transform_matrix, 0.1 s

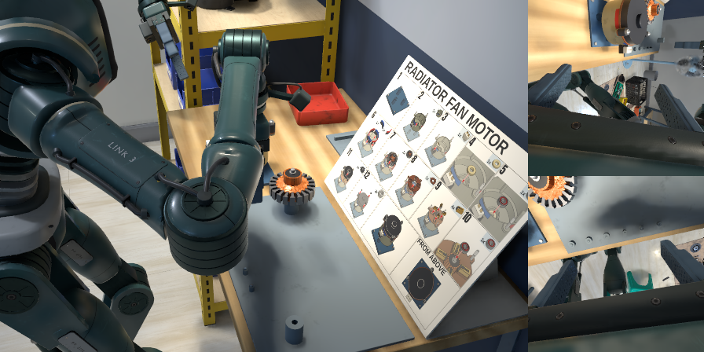R 336 -213 169, 0 0 -100, -1 -100 0, 110. L 302 217 178, 19 -79 -59, -24 -62 75, 110. Base. Camera 139 -965 711, 24 78 -57, 96 -29 1
right matrix: 1.000 -0.009 0.001 0.336 -0.009 -1.000 0.004 -0.213 0.001 -0.004 -1.000 0.169; gripper: 0.110
left matrix: 0.954 -0.235 0.188 0.302 0.003 -0.617 -0.787 0.217 0.301 0.751 -0.588 0.178; gripper: 0.110
base: 0.000 0.000 0.000

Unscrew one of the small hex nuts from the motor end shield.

right matrix: 1.000 -0.009 0.001 0.337 -0.009 -1.000 0.004 -0.204 0.001 -0.004 -1.000 0.170; gripper: 0.105
left matrix: 0.954 -0.235 0.188 0.302 0.002 -0.618 -0.786 0.217 0.301 0.750 -0.589 0.178
